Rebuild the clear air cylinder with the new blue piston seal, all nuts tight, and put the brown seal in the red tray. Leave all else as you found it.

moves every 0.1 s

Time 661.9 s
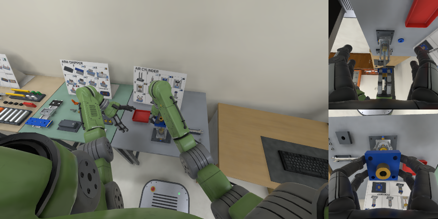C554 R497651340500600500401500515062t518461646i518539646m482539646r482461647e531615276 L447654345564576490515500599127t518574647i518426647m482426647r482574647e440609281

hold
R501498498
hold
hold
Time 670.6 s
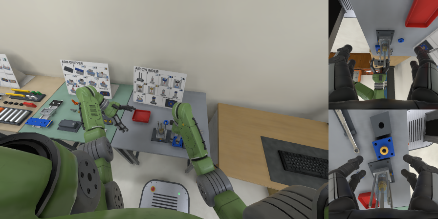C554 R521672329500600500461500408084t518450646i518550647m482550646r482450647e545625257 L447654345564576490515500599127t518574647i518426647m482426647r482574647e440609282

R494467504500515500500
R493467504500515500500
R491468504499515500500
R487473506499514500500e493481514 Le500501501
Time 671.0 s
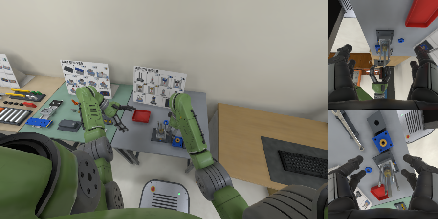C554 R518658332500600500442500419084t518450646i518550647m482550646r482450647e543619261 L447654345564576490515500599127t518574647i518426647m482426647r482574647e440609282

R483478508500513500500
R477485510500513500500
R473491510500512501500
R471493511500511501500
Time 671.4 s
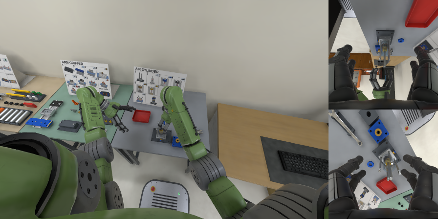C554 R508654336500600500428500430084t518450646i518550647m482550646r482450647e538615268 L447655345564576490515500599127t518574647i518426647m482426647r482574647e440610282

R471495510500510500500
R475501509501509500500
R481508506501507501500
R489513503501505501500
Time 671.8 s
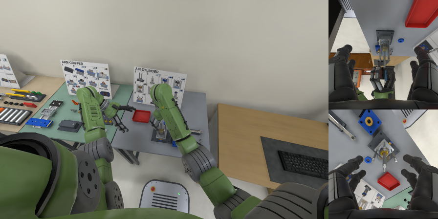C554 R498655340501600499420500440084t518450646i518550647m482550646r482450647e532615274 L447655345564576490515500599127t518574647i518426647m482426647r482574647e440610282

R495516501
R499514499
R501510499
R501505499
